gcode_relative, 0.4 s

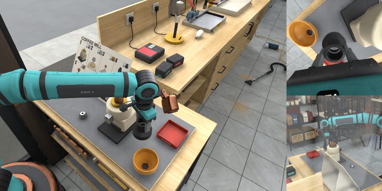R 517 -579 164, 0 0 -100, 50 87 0, 57. Camera 60 -781 807, 66 30 -69, 45 -89 4

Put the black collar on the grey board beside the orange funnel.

G91 G1 X0.5 Y-1.0 Z-64.5 A0.3 B-0.2 C-15.1 S47.5
